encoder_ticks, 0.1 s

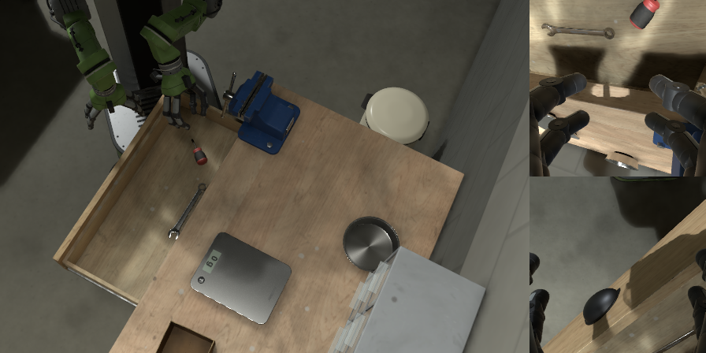R joints -8 -54 90 83 105 165 23, 354 -160 155, 0 0 -100, 0 100 0, 126, tips 18 -74 147, 18 74 147, -18 74 147, -18 -74 147. L joints -40 -34 71 92 106 128 110, 455 37 214, 58 11 -81, -54 79 -27, 52, tips 18 34 147, 18 -34 147, -18 -34 146, -18 34 146. Torso joints 643. Camera 1215 -81 1698, -34 16 -93, 30 95 6
1957,1430,3070,2989,3240,3925,2306,126,18,-74,147,18,74,147,-18,74,147,-18,-74,147,1599,1663,2850,3095,3258,3507,3302,52,18,34,147,18,-34,147,-18,-34,146,-18,34,146,643

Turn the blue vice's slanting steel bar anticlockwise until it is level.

1957,1440,3050,2998,3245,3920,2312,126,18,-74,147,18,74,147,-18,74,147,-18,-74,147,1590,1584,2924,3154,3167,3617,3337,52,18,35,147,18,-34,147,-18,-34,146,-18,34,146,648
